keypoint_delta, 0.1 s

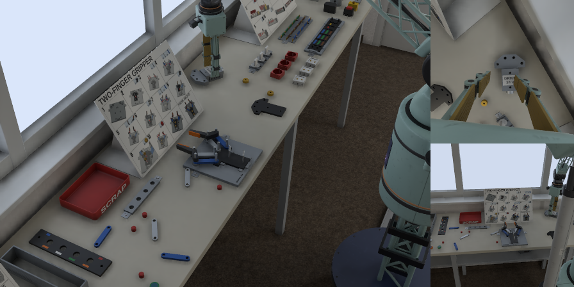R -12 1232 1924, 1 100 -1, -34 2 94, 74. Base. Camera 2105, 0 65 76, 100 0 0

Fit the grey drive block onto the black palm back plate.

R491502518511501508485499496 B500500500
